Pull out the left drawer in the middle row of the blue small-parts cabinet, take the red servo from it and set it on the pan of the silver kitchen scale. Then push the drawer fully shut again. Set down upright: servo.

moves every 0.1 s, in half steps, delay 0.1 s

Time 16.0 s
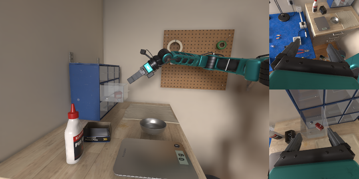C510 R492516419421560510513501599088e606487434 L593483267435567535551504586094e660494201

R500462500e500462500 L500462500e500462500
R500464500e500462500 L500462500e500464500
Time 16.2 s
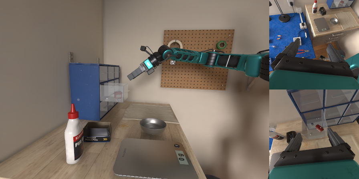C510 R492511419421560510513501599088e606483434 L593479267435567535550504586094e660490201

R500466500e500462500 L500466500e500464500
R500462500e500462500 L500462500e500462500
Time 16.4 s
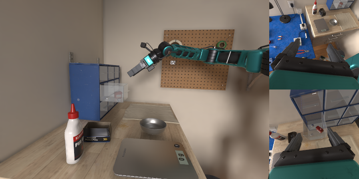C510 R492507419421560510513501599088e606479434 L593475267435567535550504586094e660486201

R500462500e500462500 L500462500e500462500
R500468500e500464500 L500468500e503466499
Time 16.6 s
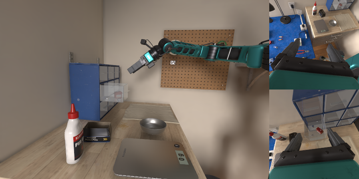C510 R492503419421560510513501599088e606475434 L593470267435567535550504586094e660481201

R500478500e500466500 L500478500e505474498
hold
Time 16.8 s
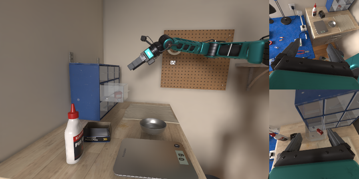C510 R492499419421560510513501599088e606470434 L593467267435567535550504586094e661477201

hold
R500500500
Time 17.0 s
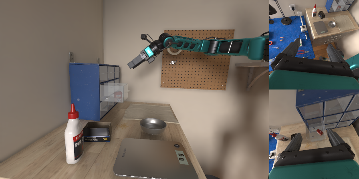C510 R492498419421560510513500599088e606468434 L593465267434567535550504586094e661476201

hold
hold
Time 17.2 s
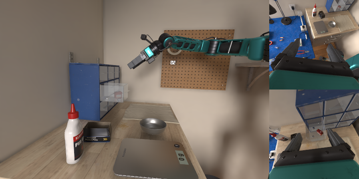C510 R492498419421560510513500599088e606468434 L593466267435567535550504586094e661476201

R497502501503496497496
R493506501506492491485
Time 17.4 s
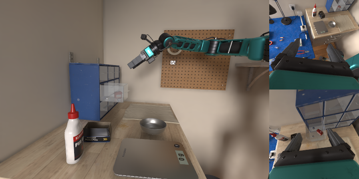C510 R492498419421561510512500599088e606468434 L593466267435567535550504586094e661476201

R488512502507488488500
R485516505509484484474
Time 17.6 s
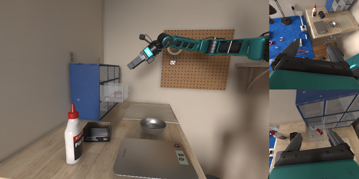C510 R491499419423564508509497600082e604468434 L593466267435567535550504586094e661476201

R484518507510482480500
R484520508513480479480
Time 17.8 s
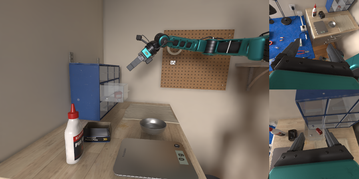C510 R489501420427568506502493600064e602468433 L593466267434567535550504586094e661476201

R482520508513480479500
R482520508512480477489
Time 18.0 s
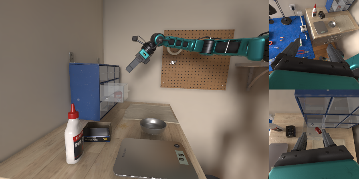C510 R487503421433574504493489599048e597468432 L593466267434567535550504586094e661476201

R484520508512480477500
R484522508513480479500
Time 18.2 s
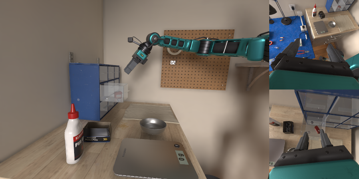C510 R485505421438578502486486598041e592470430 L593465267434567535550504586094e661476201

R484522508513478479500
R484522508513478479496
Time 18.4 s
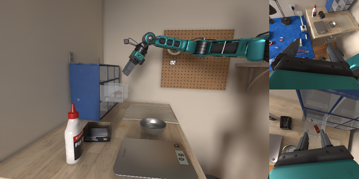C510 R483508423446584501475483595041e587471428 L593466267434567535550504586094e661476201

R484522508513480479500
R484522508513480479500
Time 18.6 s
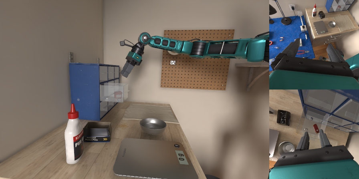C510 R481511424453588501465481592037e581473425 L593466267434567535550504586094e661476201

R484520507512482481500
R486518507511484483500
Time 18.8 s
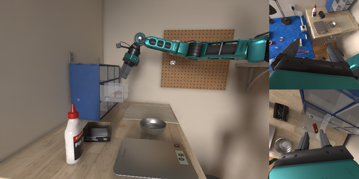C510 R480513425460592501457480588037e575476421 L593466267434567535550504586094e661476201

R491512505507488488500
R495508502505494493503
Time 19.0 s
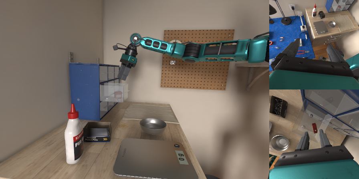C510 R478515425466594502450480584037e569478416 L593466267434567535550504586094e661476201

R497504503503498497500
R499500502
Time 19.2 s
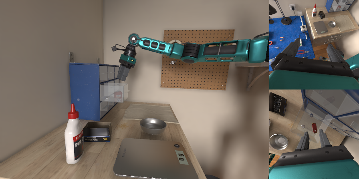C510 R478516425468595503448480583037e567479413 L593466267434567535550504586094e661476201

R500500500500500500495
hold
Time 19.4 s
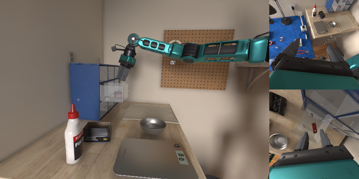C510 R478516425468595503448480583040e566479413 L593466267435567535550504586094e661476201

hold
hold
